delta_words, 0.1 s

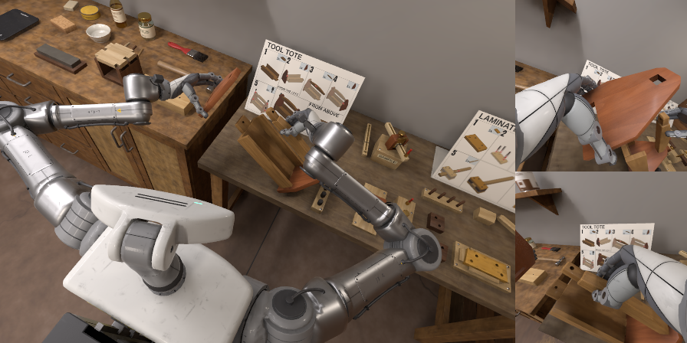R 159 679 606, -59 76 28, 44 1 90, 20, tips 16 32 134, 25 68 135, 7 69 135, -12 69 131. L -70 678 710, 88 40 -25, -30 5 -95, 104, tips 8 19 128, 25 -125 126, 7 -125 126, -11 -126 124. Base. Camera 1815, 9 84 54, 99 -10 0

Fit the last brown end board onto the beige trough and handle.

R right 2 down 3 near 1 tipaway 0 close 15t501527490i498486495m500490496r500496498 L right 32 near 15 tipnear 2 tipright 6t492476506i499511504m500505501r501507502 B500500500
